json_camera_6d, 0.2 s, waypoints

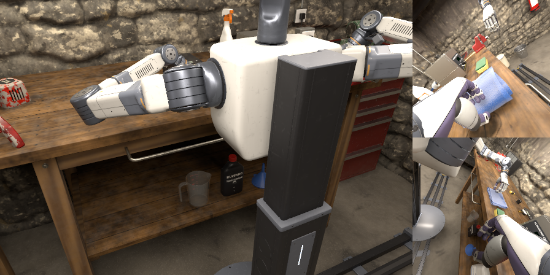R 461 -203 1100, 3 86 51, -100 -2 10, 30, tips 15 24 125, 21 70 126, 4 69 125, -13 70 121, -28 72 109. L -1 -176 1189, 24 79 57, -87 44 -24, 28, tips 15 -25 124, 21 -68 125, 4 -68 125, -12 -69 122, -28 -70 109. Base. Camera 1477, -2 -87 -50
{"right": {"position": [0.461, -0.203, 1.100], "rotation": [-0.095, 0.507, -0.857, -0.995, -0.023, 0.096], "gripper": 0.030, "thumb": [0.015, 0.024, 0.125], "index": [0.021, 0.070, 0.126], "middle": [0.004, 0.069, 0.125], "ring": [-0.013, 0.070, 0.121], "little": [-0.028, 0.072, 0.109]}, "left": {"position": [-0.001, -0.176, 1.189], "rotation": [0.437, 0.436, -0.786, -0.867, 0.436, -0.241], "gripper": 0.028, "thumb": [0.015, -0.025, 0.124], "index": [0.021, -0.068, 0.125], "middle": [0.004, -0.068, 0.125], "ring": [-0.012, -0.069, 0.122], "little": [-0.028, -0.070, 0.109]}, "base": [0.000, 0.000, 0.000]}

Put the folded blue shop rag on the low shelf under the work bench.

{"right": {"position": [0.461, -0.202, 1.100], "rotation": [-0.094, 0.508, -0.856, -0.995, -0.023, 0.096], "gripper": 0.030, "thumb": [0.015, 0.024, 0.125], "index": [0.021, 0.070, 0.126], "middle": [0.004, 0.069, 0.126], "ring": [-0.013, 0.069, 0.121], "little": [-0.028, 0.072, 0.109]}, "left": {"position": [0.001, -0.169, 1.194], "rotation": [0.440, 0.437, -0.784, -0.866, 0.438, -0.242], "gripper": 0.028, "thumb": [0.015, -0.025, 0.124], "index": [0.021, -0.068, 0.125], "middle": [0.004, -0.068, 0.125], "ring": [-0.012, -0.069, 0.122], "little": [-0.028, -0.071, 0.109]}, "base": [0.000, 0.000, 0.000]}
